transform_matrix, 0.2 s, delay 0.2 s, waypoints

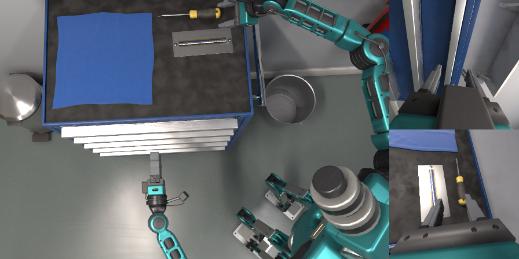R 700 -286 229, 59 26 -76, 68 -67 30, 52. L 570 185 109, 71 -70 -2, 1 -2 100, 60. Camera 383 209 1284, 13 -15 -98, -74 -67 0
right matrix: 0.434 0.679 0.593 0.700 0.695 -0.671 0.259 -0.286 0.574 0.299 -0.762 0.229; gripper: 0.052
left matrix: 0.705 0.005 0.709 0.570 0.709 -0.017 -0.705 0.185 0.009 1.000 -0.016 0.109; gripper: 0.060

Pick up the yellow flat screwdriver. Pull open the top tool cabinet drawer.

right matrix: 0.501 0.594 0.630 0.725 0.572 -0.773 0.273 -0.300 0.649 0.224 -0.727 0.220; gripper: 0.049
left matrix: 0.705 0.006 0.709 0.575 0.709 -0.005 -0.705 0.146 -0.001 1.000 -0.008 0.100; gripper: 0.063
